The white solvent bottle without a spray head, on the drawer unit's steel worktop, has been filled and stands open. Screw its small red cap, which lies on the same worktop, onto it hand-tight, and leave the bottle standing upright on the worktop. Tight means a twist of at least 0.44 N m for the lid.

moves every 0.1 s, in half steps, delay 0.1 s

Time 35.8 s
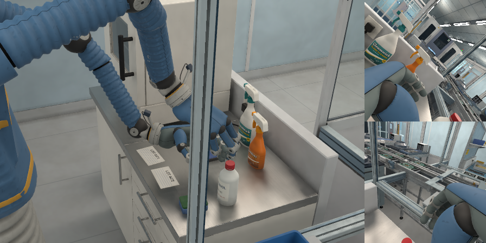C531 R539719580529594519571493430064t526530698i542619700m511620700r482565606e470573528 L533751611559521422420500440112t526494698i537356700m507357700r479356694e405655659

R497496496
hold
hold
hold
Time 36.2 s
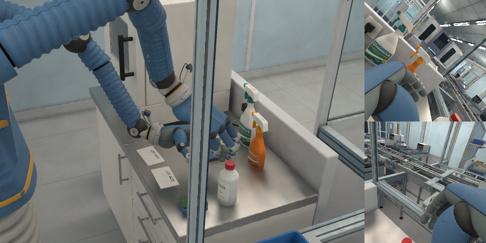C531 R539719580529594519571493430064t526530698i542619700m511620700r482565606e470573528 L533751611559521422420500440112t526494698i537356700m507357700r479356694e405655659

hold
hold
hold
hold
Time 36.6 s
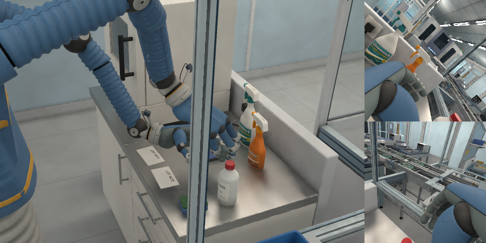C531 R539719580529594519571493430064t526530698i542619700m511620700r482565606e470573528 L533751611559521422420500440112t526494698i537356700m507357700r479356694e405655659

done
